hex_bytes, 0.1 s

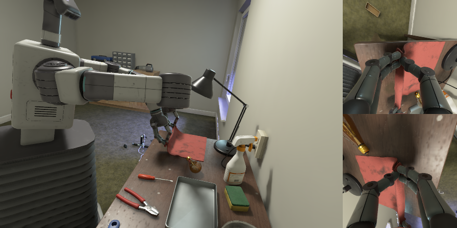R 8 471 853, 35 93 -8, -91 36 19, 0, tips 0 -9 145, 12 2 146, -12 4 147. L 55 470 1076, 35 93 -7, 91 -36 -19, 0, tips 0 7 145, 12 -6 146, -12 -6 146. Camera 1297, 3 35 94, 100 -9 0

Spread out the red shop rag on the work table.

7FC8858247628087FDFFF8008008008008008008008008007FC7778238908077FBFFF800800800800800800800800800
